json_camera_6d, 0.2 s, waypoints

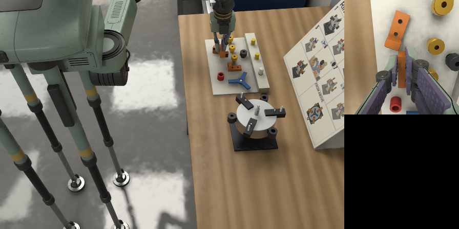R 184 -258 1398, 4 61 79, 100 -7 0, 9. Base. Camera 1009, -4 -61 -79
{"arm": {"position": [0.184, -0.258, 1.398], "rotation": [-0.058, -0.788, 0.613, 0.997, -0.072, 0.002], "gripper": 0.009}, "base": [0.000, 0.000, 0.000]}

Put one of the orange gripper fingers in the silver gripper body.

{"arm": {"position": [0.159, -0.277, 1.370], "rotation": [-0.058, -0.787, 0.614, 0.997, -0.071, 0.003], "gripper": 0.000}, "base": [0.000, 0.000, 0.000]}
